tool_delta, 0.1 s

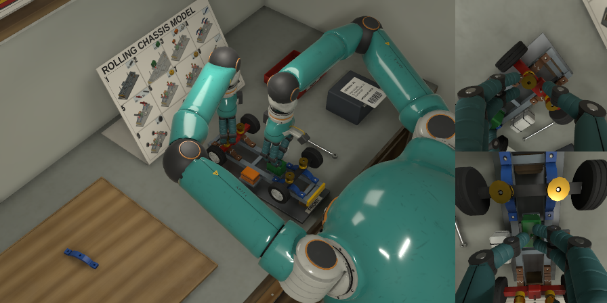R 112 1205 1072, -1 100 0, -62 0 -79, 4, tips 0 -11 145, 12 10 146, -12 10 146. L -18 1183 1138, 0 100 0, -13 0 99, 29, tips 0 24 145, 12 -23 147, -12 -23 146. Base. Camera 1315, -1 74 67, 100 1 0

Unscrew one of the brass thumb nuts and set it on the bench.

R500499512500501500512t500493503i500508503m500502501 L499500501500500556499t500500500i500500500m500501500 B500500500
